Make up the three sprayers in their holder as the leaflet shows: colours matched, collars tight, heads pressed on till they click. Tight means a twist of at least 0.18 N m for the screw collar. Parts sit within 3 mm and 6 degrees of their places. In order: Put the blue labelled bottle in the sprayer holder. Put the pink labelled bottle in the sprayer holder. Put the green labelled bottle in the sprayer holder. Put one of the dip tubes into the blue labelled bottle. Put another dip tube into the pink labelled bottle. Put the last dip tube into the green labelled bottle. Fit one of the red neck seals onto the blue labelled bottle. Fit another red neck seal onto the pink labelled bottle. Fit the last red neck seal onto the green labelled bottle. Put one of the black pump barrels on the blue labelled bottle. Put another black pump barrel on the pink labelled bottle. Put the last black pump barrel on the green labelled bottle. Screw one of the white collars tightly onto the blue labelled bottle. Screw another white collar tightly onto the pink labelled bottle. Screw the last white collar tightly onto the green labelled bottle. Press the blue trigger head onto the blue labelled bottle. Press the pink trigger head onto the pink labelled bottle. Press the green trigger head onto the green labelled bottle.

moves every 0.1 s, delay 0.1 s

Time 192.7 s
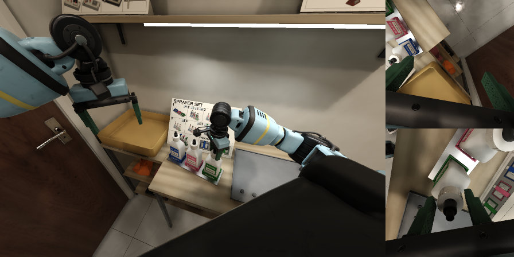C540 R523620344501600499457501590047e594582318 L443563325500600500407500463110e396536271

R500500500500453501500
R500500500500451500500e503491502
R500500500500451500500
R500500501500451500500
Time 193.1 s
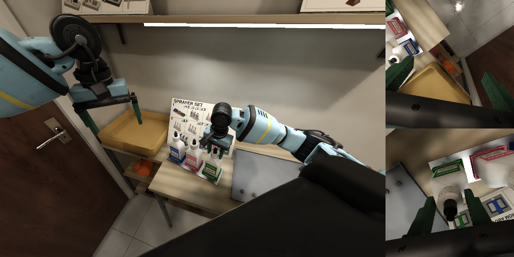C540 R524620344500600500412500548047e595579319 L443563325500600500407500463110e395536271

R500501500500451500500
R499499500500450500500
R500499500500452500500
R501500500500461500500
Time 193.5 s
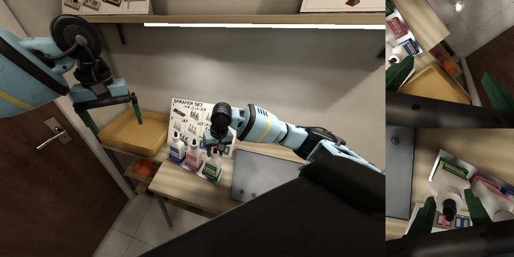C540 R523620344500600500403500475047e595577319 L443563325500600500407500463110e395536271

R501500500500472500460
R500500500500484500460
R500500500500495500460
R500500500500500500490
